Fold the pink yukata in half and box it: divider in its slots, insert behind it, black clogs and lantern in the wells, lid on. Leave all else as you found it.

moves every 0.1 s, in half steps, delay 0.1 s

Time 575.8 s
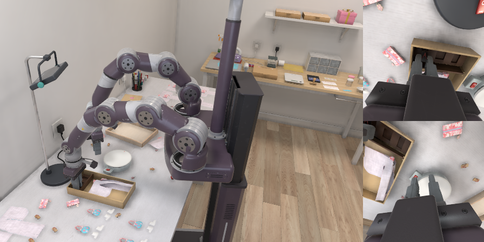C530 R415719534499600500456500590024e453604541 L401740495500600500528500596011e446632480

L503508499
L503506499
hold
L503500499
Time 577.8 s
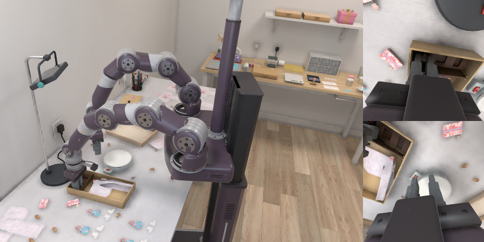C530 R415719534499600500456500590024e453604541 L401744495500600500527500596026e446635481

L500498500
hold
hold
hold
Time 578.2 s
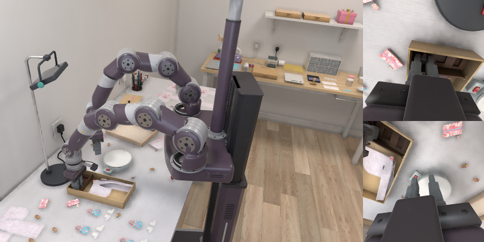C530 R415719534499600500456500590024e453604541 L401744495500600500527500596014e446635481

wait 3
L503496499
L503494499
L503492499
L503490499
L503488499
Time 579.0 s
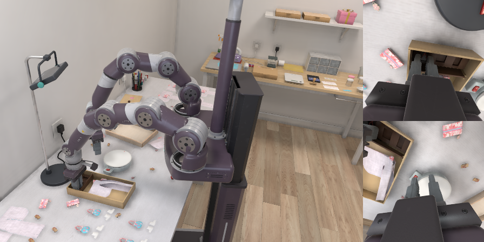C530 R415719534499600500456500590024e453604541 L401743495500600500528500596014e446635480

L503486499
L502486501
L502484501
L502480501
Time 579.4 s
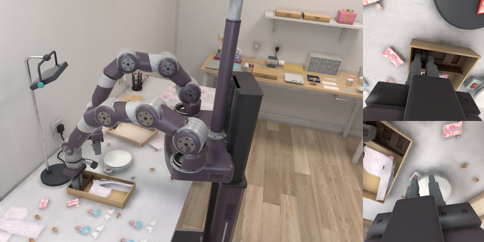C530 R415719534499600500456500590024e453604541 L401740495500600500528500596014e447632480

L502472501
L502466501
L502464501
L503462502
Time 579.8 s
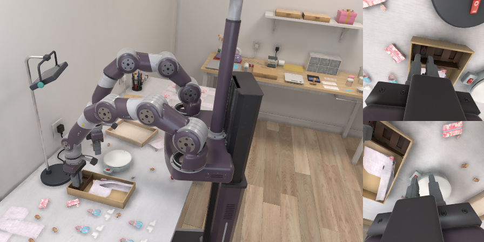C530 R415719534500600500456500590024e453604541 L401735496500600500528500596014e447628480

L503462502
L502462504
L502466504
L503470502
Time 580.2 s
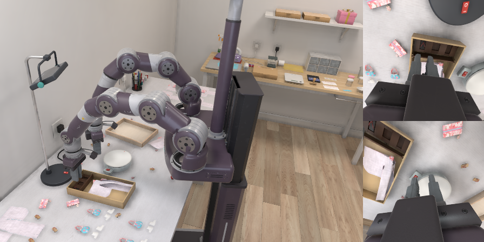C530 R415719534500600500456500590024e453604541 L401728496500600500527500596014e448621480

L502478501
L503486499
hold
L503496499
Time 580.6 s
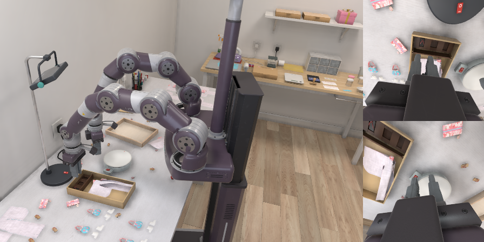C530 R415719534499600500456500590024e453604541 L401723497500600500528500596014e449618480

hold
hold
hold
B498497500
B495491500
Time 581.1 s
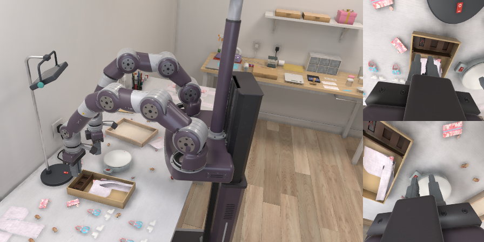C530 R415719534499600500456500590024e453604541 L401722497500600500528500596014e449617480

B491484500
B487477500
B483471500
B480465501
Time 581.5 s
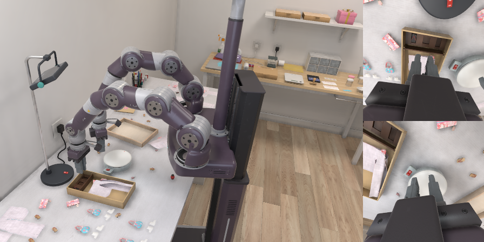C530 R419719541500600500455500590024e457604547 L405722504500600500527500596014e453617487

B478459501
B475455500
B472451500
B469446501
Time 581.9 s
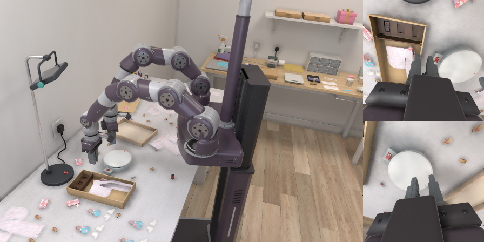C530 R429719559500600500455500590024e466604564 L415723522500600500527500596014e463617503

B467442501
R503498502 B467441500
B466439500
B464436501
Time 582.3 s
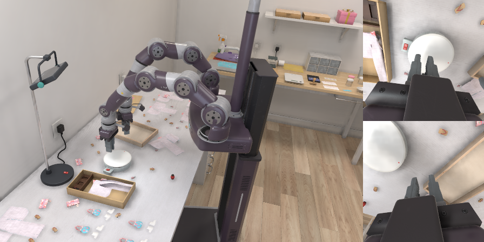C530 R443719584499600500455500589024e480604588 L430722547500600500527500596014e476617527

B464436501
B464437500
B464437500
B466440501
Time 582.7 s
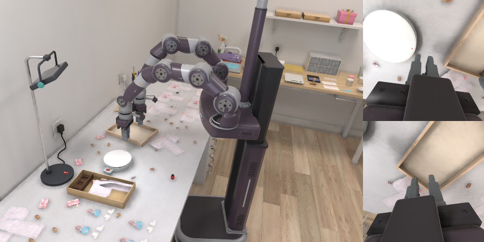C530 R458719611499600500455500589024e495604615 L445722574500600500527500596014e491617555

B468443501
B469445500
B471449500
B473453500
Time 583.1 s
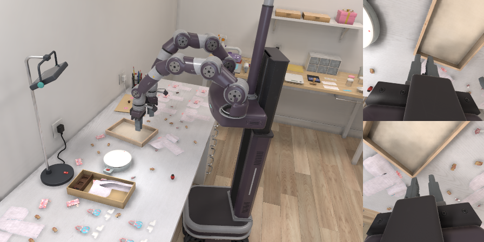C530 R470719633500600499455500589024e509604640 L457723595500600500527500596014e505617580

B477458500
B480463501
B483470501
B486476500
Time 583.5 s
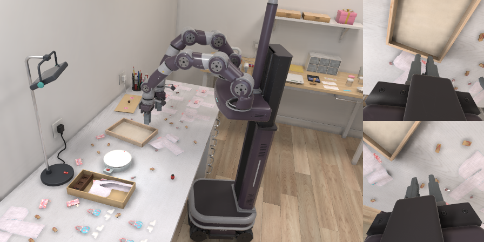C530 R481719653499600499455500589024e519604658 L468722616500600500527500596014e516617598

B490482500
B494489500
hold
hold
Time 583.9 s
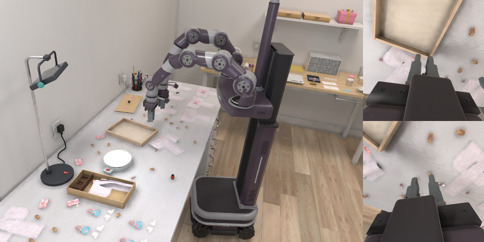C530 R485719660499600499455500589024e523604666 L472722623500600500527500596014e520617606

hold
hold
hold
R502498508500504500500 L502498497
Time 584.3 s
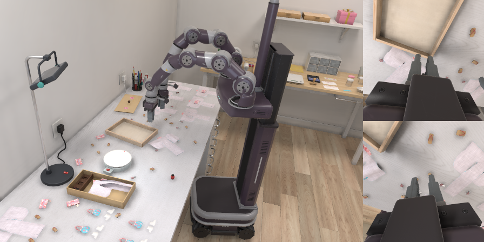C530 R485719659499600500455500589024e524604666 L472722622500600500527500596014e520617606

R499498513500510500500 L502498489500498500500
R498498522500518500500 L501498479500496500500
R500498531500524500500 L502498473500494500500
R500498538500528500500 L504498470500494500500
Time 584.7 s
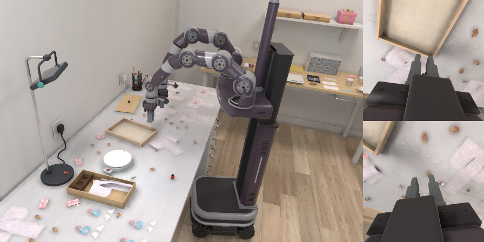C530 R484719663500600499464500593024e523604668 L471722619500600500525500597014e520617605

R500500542500532500500 L504498467500494500500
R501500545500532500500 L502498466500494500500
R502498543503532499500 L502498466500492500500
R503498542503532499500 L505498465498492499500
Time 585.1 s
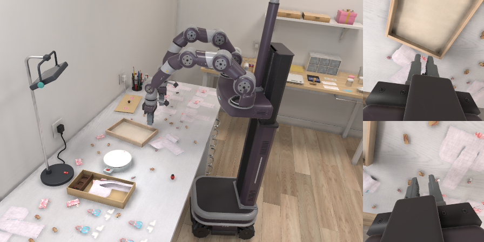C530 R484720672500600499486501599024e523604674 L472722612500600501520499598014e520616601

R505498541500532500500 L506498466497492501500
R505498541500532500500 L506498466499492502500
R507500542500532500500 L508500465500492500500
R507500542502534501500 L508500465500492500500
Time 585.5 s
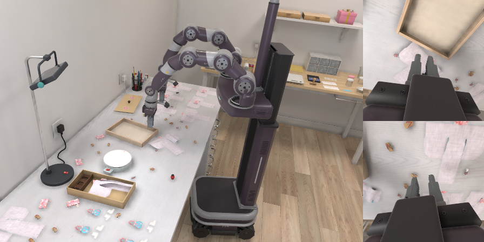C530 R485719681500600500511500599024e523603679 L473722605500600500514500599014e520614597

R506500544502534501500 L508498465500492500500
R506500544500534500500 L510498464500490500500
R507502546500536500500 L511500462500490500500
R509500547502538501500 L512500461500490500500
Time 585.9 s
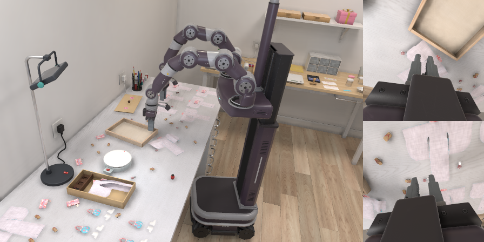C530 R486720691500600499536501593024e523604685 L474723597500600500507500600014e520613592

R511500547502538501500 L512498461500490500500
R511500547500538500500 L512498461500490500500
R511502547500538500500 L512500461498490499500
R510502548500538500500 L513502459498488499500
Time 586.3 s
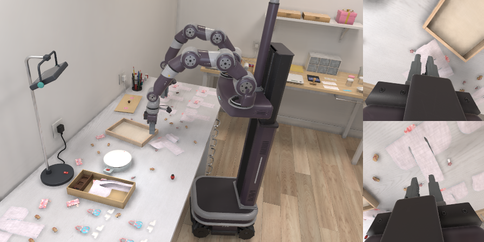C530 R488721700500600500558500582024e524604692 L476723590500600501501499600014e520611587

R510500548500538500500 L513502459500488500500
R510500548502538501500 L515500460500490500500
R511502547503536499500 L517500461500490500500
R514502546501536498500 L517500461500490500500
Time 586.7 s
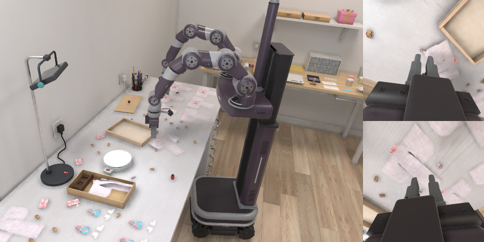C530 R490721712499600500581501559024e526605699 L479723580500600500492500600014e521610582

R514502546500536500500 L515502460499488502500
R516502547500536500500 L516502458498488499500
R516502547502536501500 L518502459498490499506
R517504548502538501500 L518500459500490500500
